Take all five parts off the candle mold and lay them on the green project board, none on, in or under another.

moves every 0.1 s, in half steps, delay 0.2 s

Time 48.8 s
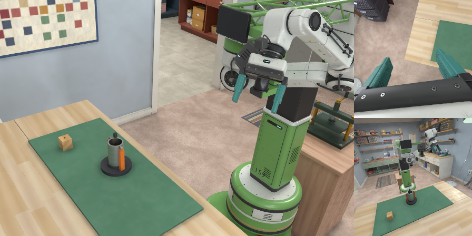C531 R556607444472581449412500547094e639601498

hold
B503504501
B511515504
B519527507
B524534508
B524534509
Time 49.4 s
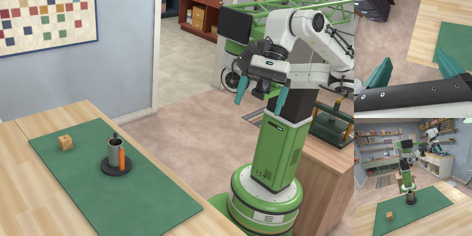C531 R558606438473581448411500546094e640601494

B520529508
B513518504
hold
hold
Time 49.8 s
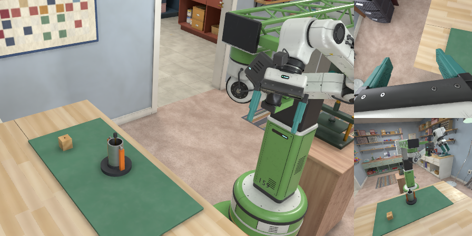C531 R563607420474581448410500544094e643601478

hold
hold
hold
hold
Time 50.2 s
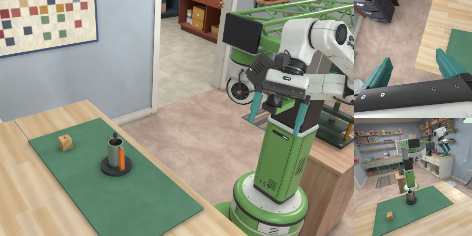C531 R563607419474581448410500544094e644601476

hold
R500494500
R500482500e500484500
R500466500e500466500
R500452502e500454500
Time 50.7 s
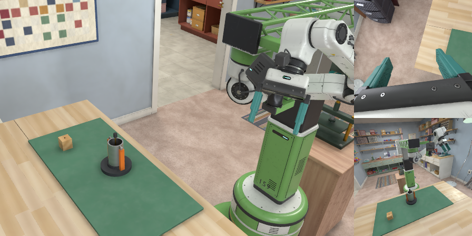C531 R563606419474581448410500544094e643601475

R500446502e498450500
R500450500e498454500
R500458500e500460500
R500462500e500462500
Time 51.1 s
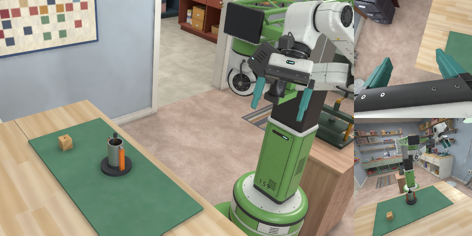C531 R562595419474581448410500544094e643592475

R500466500e502464500
R500480500e504474501
hold
hold
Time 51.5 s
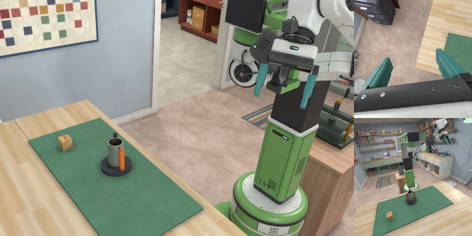C531 R563588419474581448410500544094e643584475

hold
hold
R491504502500506508500
R483510505505514517500
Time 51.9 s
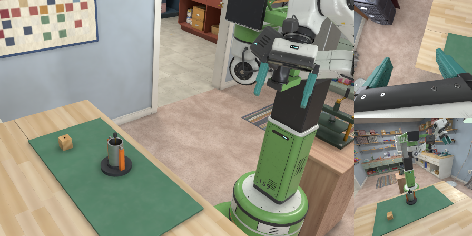C531 R563588419474581448410500544094e644583476

R470518511513524531500
R454524520523530541500
R439530531536532547500e487604461
R431532544550532546500
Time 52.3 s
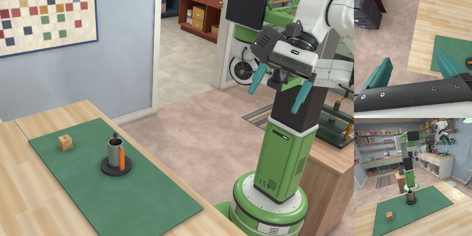C531 R558591421455578458418482555094e644592473

R429532554562526540500
R426534559570520529500e456576455
R424532567574516518500e453554459
R424530571578512507500e450546460
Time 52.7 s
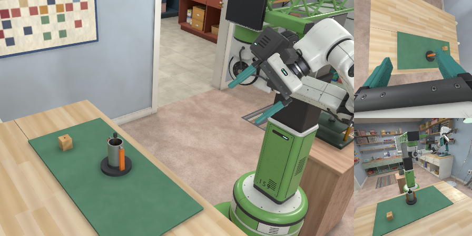C531 R543598431426568499442438553094e639613463

R421530573580506497500e450536462
R421530575580502487500e453528467
R423528575577498480500e453520469
R423528575574496473500e455514471
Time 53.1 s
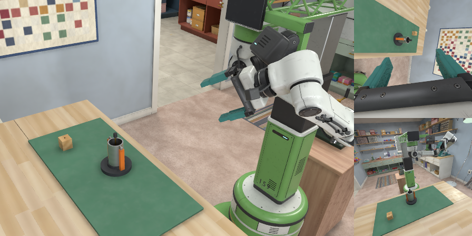C531 R526604446426554540446417513094e629623455

R420528577571492469500e458510474
R420528577570490464500e460508476
R420528577569486460500e456504475
R419528576567484458500
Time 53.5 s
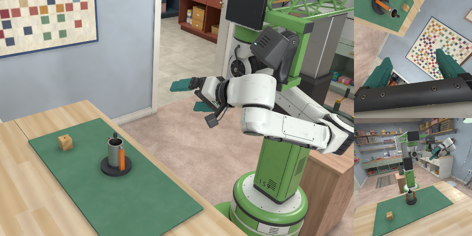C531 R509611462434540563431435468094e619626448

R419528576563480455500e447528480
R419528574561478455500
R419528572561476455500e446528484
R420530570561472455500
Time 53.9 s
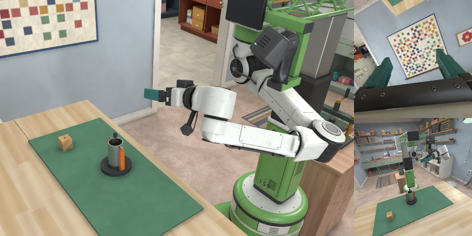C531 R492617478436528572423484438094e609629443

R420530570561470457500
R420530568559466458500
R421530564560464460500
R423530561560462462500
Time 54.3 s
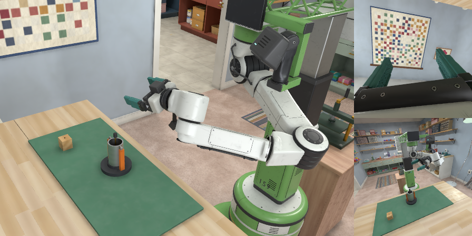C531 R475623494430518569440539430094e597633440

R426532559560460464500
R428532556559456468500
R431530552560452473500e385458486
R434530547561450477500e370488500
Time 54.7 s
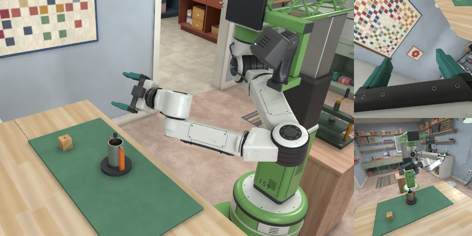C531 R458630507417511554476580445094e583628435

R437532541560448483500e366546520
R442534538558446484500e366596544
R447534535557444488500e371626569
R451534532556442492500e376638597
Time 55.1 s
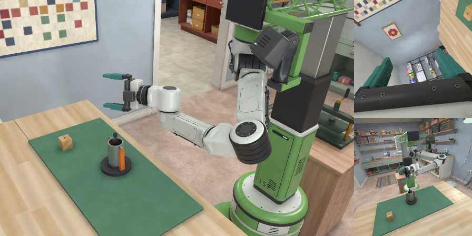C531 R444637517404508526504599484094e557628435

R456536526555438498500e388640621
R463536524553436502500e398626640
R468534518552436506500e415606647
R473534515549434509500e434596658
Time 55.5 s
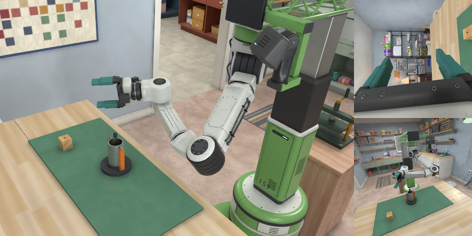C531 R434645524401510488507596528094e531655454

R479534512546434513500e459594673
R486536510544434514500e475580676
R489536502539432518500e480554663
R494538501535432519500e477526644
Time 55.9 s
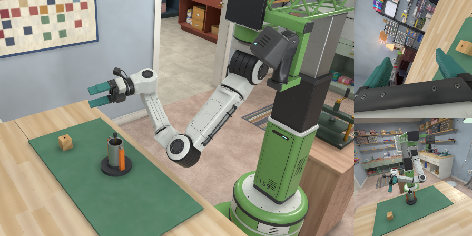C531 R429652527415516450480579558094e517676487

R498538500532430522500e476504630
R503538496530428524500e474488619
R505534497527436521500e477482601
R507528497521448520500e485484589
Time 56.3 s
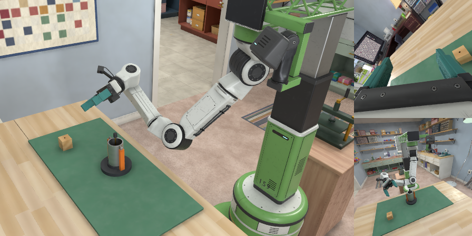C531 R428661528446523419440557556094e512683518

R509524498517452519460e494484588
R509526496515452519460e493476590
R511526496515452519460e490468586
R513530494515450519500e487458579
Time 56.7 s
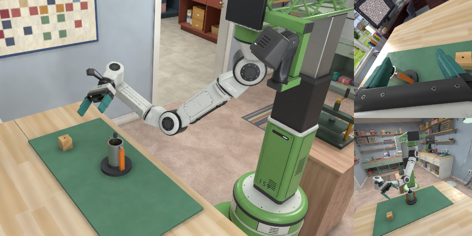C531 R429667527477531408414539534094e509679539

R516530491515448519462e480450574
R518532489512446521500e474440564
R521536488512444523500e468434551
R523538486512440525500e463428536
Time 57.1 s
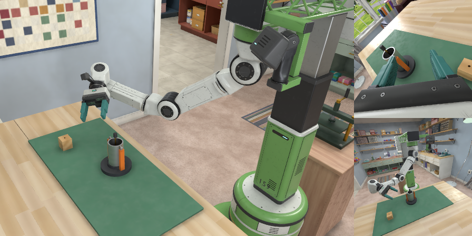C531 R432673526507539408403523502066e506670556

R526540482510438524500e460428519
R529544477510438524500e461440501
R532550471508440524500e466456485
R528544471507454518500e479476484
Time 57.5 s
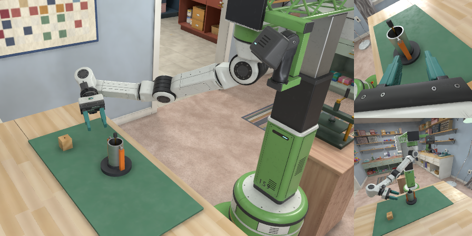C531 R437681522537549422408508461050e498656564

R519530475504474509500e494492489
R511516484501490504500e498500498
hold
hold
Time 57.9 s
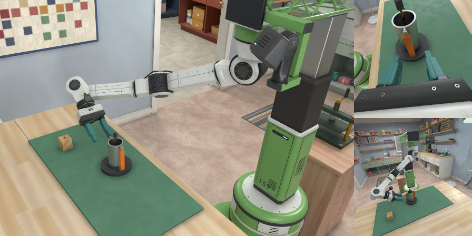C531 R442689517552557436422500437050e493650561

hold
hold
R500500498
hold
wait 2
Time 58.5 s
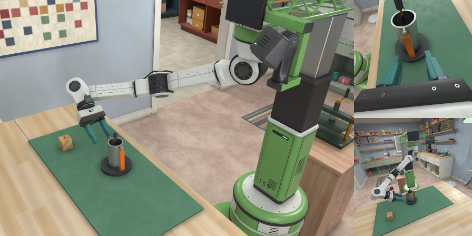C531 R442690516552557436422500437050e494650561

R511508494
R523516486500500500460e517516519
R526520482500498500460e519514520
R524520482500500500460e515512517
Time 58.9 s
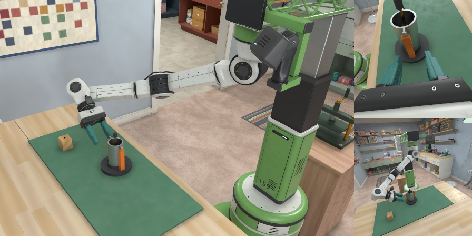C531 R443691515552557436422500437050e494651562

R522522480
R520518481
R510510488500500500460
hold
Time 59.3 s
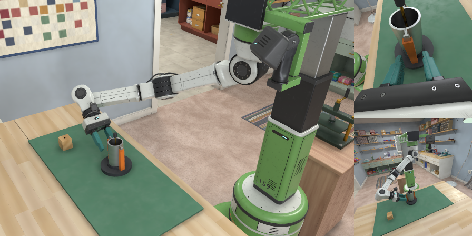C531 R448696511552557436422500437037e498654566

hold
hold
hold
hold
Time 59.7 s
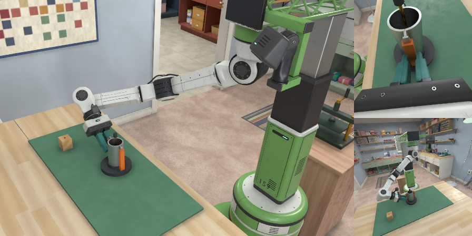C531 R449696510552557437422500437016e499656566

hold
R502478500
R502456500e497482518
R500434502e493464527
R500422500e490452531
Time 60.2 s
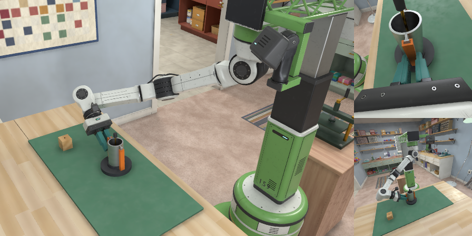C531 R449693510552558436422500437016e499655566

R500416500e491454527
R502420500e490460521
R502436500e494462519
R502456500e493470513
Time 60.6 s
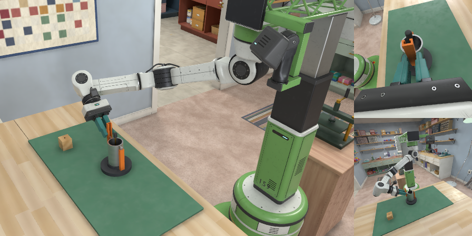C531 R449677510551558437422500437016e498647572

R500478500
hold
R500498500
hold
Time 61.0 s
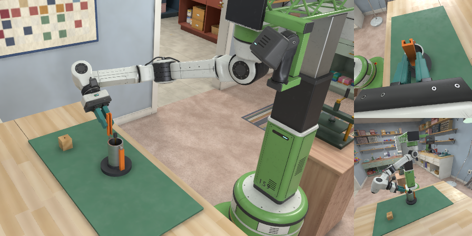C531 R449669510552558437422500437016e497641575

R500498498498500502500
R496494489491506517500
R492490478483512536500
R489488463481516556500
R486492453483518568500
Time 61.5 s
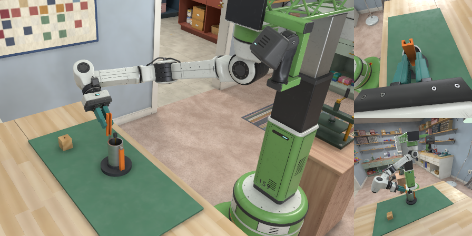C531 R449669509545559433421491439016e498642576

R488498447492518574500
R488502447502518576500
R490508445514518576500
R494512448525516572500
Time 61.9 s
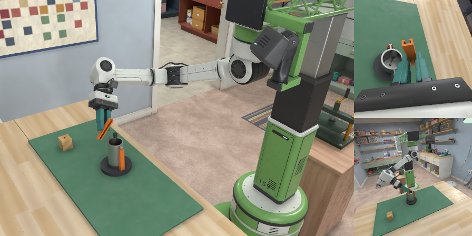C531 R446668499505565425430449451016e509650584

R497518449538514566500e493478507
R499526449548512560500e461460489
R504532448558510550500e430448462
R507538450566510541500e406442427
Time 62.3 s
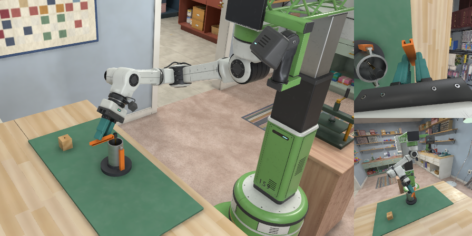C531 R445671487462572442456431443016e513651588

R511546451572510528500e391440388
R515558452576508516500e393448356
R521574455573506501500e413466337
R526586458565506490500e435472339
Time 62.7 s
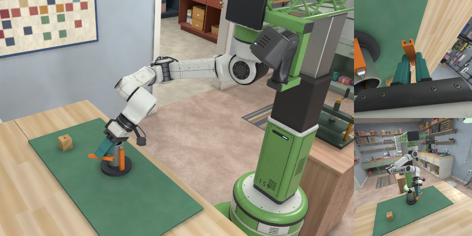C531 R447680477440578481468455417016e496640574

R524590470549504487500e460482368
R518584481533502488500e484508412
R510566492516500491500
R505544495507500495516
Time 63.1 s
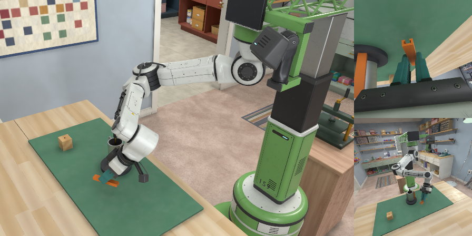C531 R451699469444581517464495407016e481633543

R502520498
hold
hold
hold
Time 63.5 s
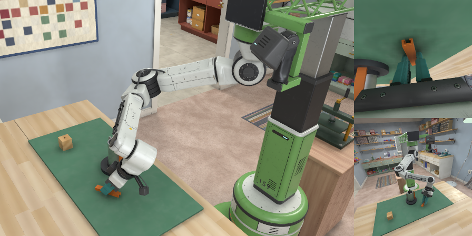C531 R452707468447582521464501407021e481637536

hold
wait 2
R500480500500502502500e493476497
R502460502501506504500e486452489
R509448506504516509500e483438472
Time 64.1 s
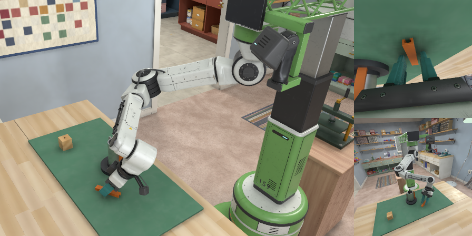C531 R452706468447582521464501407032e481637536

R520450512508530514518e483430450
R535460531512544521500e486432432
R545470551516552525500e493442431
R553474565516548521500e497452449
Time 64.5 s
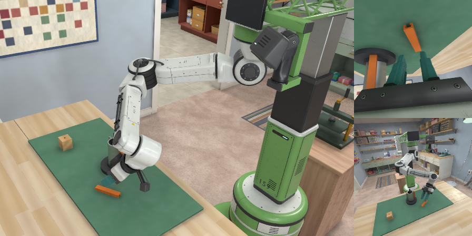C531 R455696470445577533450500414032e478625530

R551476566515538515500e500462467
R542484557512526510500e499468482
R531488540507516505500e500470488
R519494520e499480494
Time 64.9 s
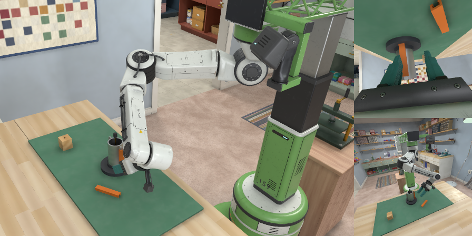C531 R465691483448564557426500433050e477614520

hold
hold
R500500502
hold
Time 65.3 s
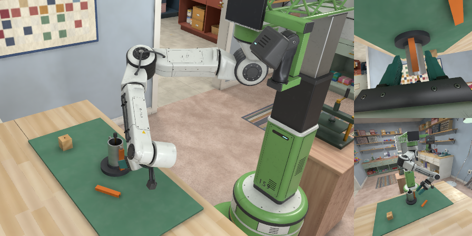C531 R469690487450562561423500436050e477610518

hold
R494508509e499492496
R486516518502500500460e501482494
R481518523500500500460e501476494
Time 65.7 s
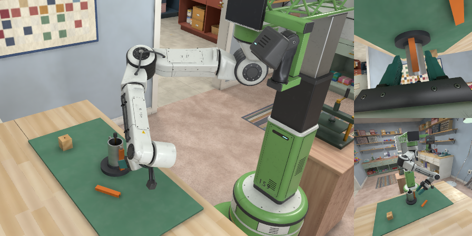C531 R468690487450562561423500437050e477610518

R483518523500500500460e501480494
R484516521e500490500
R486518518500500500460e499504506
R492508511
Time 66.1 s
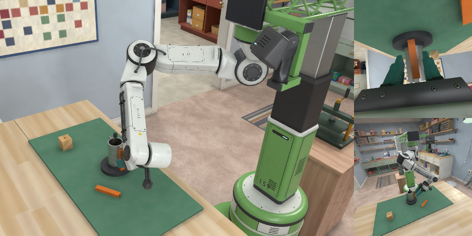C531 R465694492450561561423500437036e477606517

R497502504
hold
hold
hold
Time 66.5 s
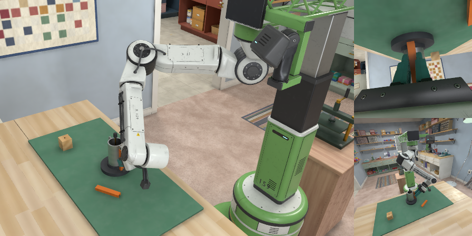C531 R463696494450561561423500437016e477606518

hold
R500480500
R500456500
R500432500
R500420500
R502416500
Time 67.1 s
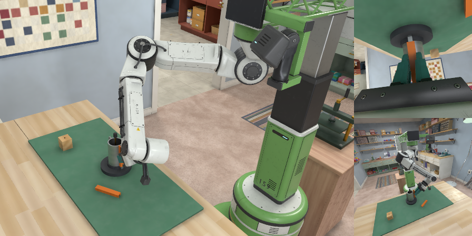C531 R463690493450561561423500436016e477603519

R502420502
R500438502
R500458500
R500478500
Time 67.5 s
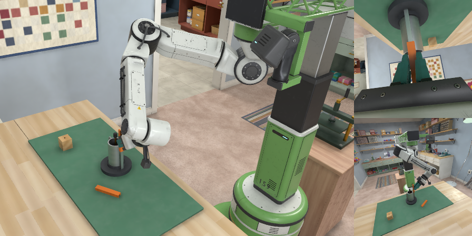C531 R463673494450562561423500436016e479589523

hold
hold
hold
R496498499483502513500
R493498497464504528500e503496537
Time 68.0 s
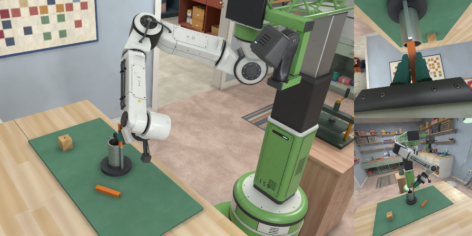C531 R463669494450561561423500437016e480585524

R489498494448504537500
R488500490440506538500
R490500488433506532500
R494504487428508525500
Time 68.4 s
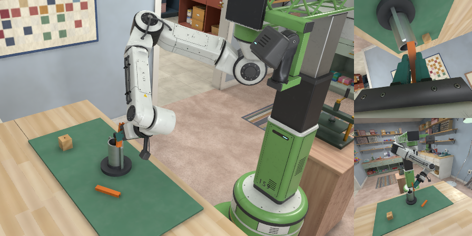C531 R462669493441564548423473441016e480584531

R498508487425510519500
R501512484425510510500
R505516485425512500500e525558615
R511520484424514492500e533574618
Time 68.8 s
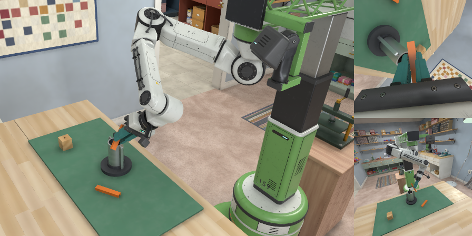C531 R460670490430569518429435471016e482586547

R517528483426514482500e542582612
R522534482429516475500
R530546483433518467500
R538556483438518460500
